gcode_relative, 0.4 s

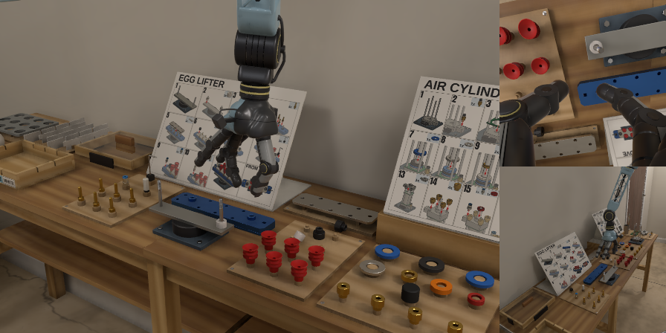R 645 -126 920, -11 4 -99, 28 96 1, 36, tips 0 -31 176, 30 124 157, 0 29 178, -30 124 157. Base. Camera -279 -722 1381, 79 50 -36, 53 -85 -1

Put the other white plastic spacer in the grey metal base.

G91 G1 X34.9 Y-57.4 Z-11.8 A4.5 B11.1 C-8.2 S36.0
